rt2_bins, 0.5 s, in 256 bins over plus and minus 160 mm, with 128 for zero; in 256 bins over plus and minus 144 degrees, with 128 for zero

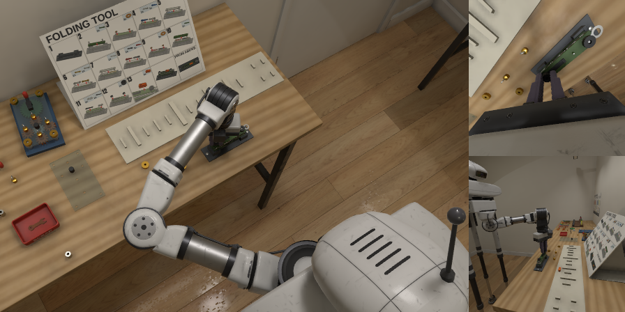R 694 -68 912, 0 0 -100, -49 -87 0, 15. Base. Camera 193 325 2143, 32 -30 -90, -52 -85 10

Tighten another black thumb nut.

0 128 128 128 128 128 128 185 128 128 128
